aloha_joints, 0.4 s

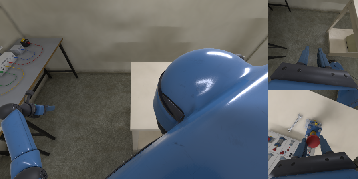R joints 95 43 67 0 -110 -75, 35 -799 232, 0 0 -100, 33 94 0, 42. L joints -10 40 60 26 -77 132, 722 9 207, 31 -48 -82, -84 -54 0, 30. Torso joints 842. Base. Head -48 52. Camera 80 -56 876, 41 -46 -79, -74 -67 0
[-0.171, 0.704, 1.051, 0.448, -1.339, 2.306, 0.32, 1.650, 0.748, 1.174, 0.003, -1.920, -1.311, 0.45, 0.842, 0.000, 0.000, 0.000, -0.839, 0.908]

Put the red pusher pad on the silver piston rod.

[-0.173, 0.705, 1.050, 0.446, -1.339, 2.308, 0.32, 1.648, 0.747, 1.159, 0.001, -1.904, -0.690, 0.35, 0.842, 0.000, 0.000, 0.000, -0.837, 0.908]
